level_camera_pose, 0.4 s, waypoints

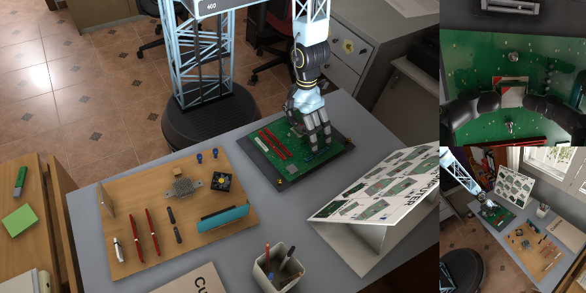R 270 779 672, 8 99 -15, 53 -17 -83, 25, tips 0 -27 158, 30 94 176, 0 22 160, -30 95 176. Camera 1552, -1 79 61, 100 1 0
R568695418508599485553483417025t500500500i500500500m500500500r500500500

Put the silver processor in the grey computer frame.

R567696419508599485553483417011t500504499m500495497
